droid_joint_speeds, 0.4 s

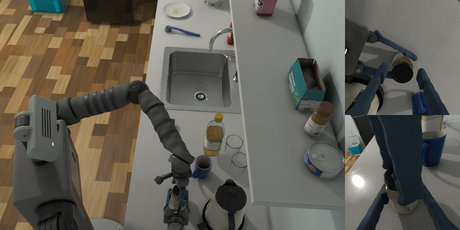R joints 24 51 -36 117 -101 50 -52, 497 -89 35, 31 86 -41, 94 -34 0, 55. L joints 105 1 -104 82 -102 95 -131, 494 -96 92, 0 0 -100, 0 100 0, 68. Camera 276 -660 1338, 19 60 -78, 96 -26 3

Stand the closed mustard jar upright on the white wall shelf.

[0.00, 0.00, 0.00, 0.00, 0.00, 0.00, 0.00, 0.64, 0.15, 0.10, 0.08, 0.10, 0.04, 0.07, 0.11, 0.19]
